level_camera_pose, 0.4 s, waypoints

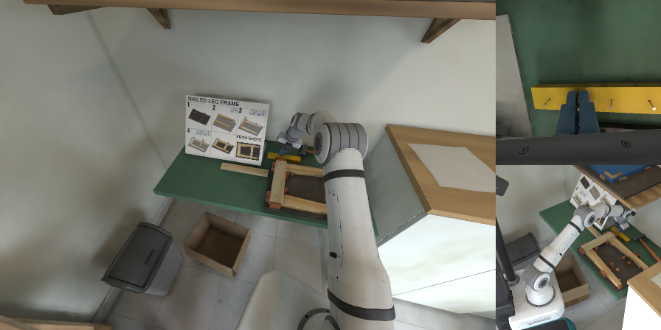R 177 655 693, -22 96 16, 95 25 -21, 2. Base. Head 29 47. Camera 1508, 0 73 68, 100 0 0
R544664423478596516595525479002 B500500500 E500500

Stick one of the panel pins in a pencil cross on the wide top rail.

R544663423505599510598498478000 E501500
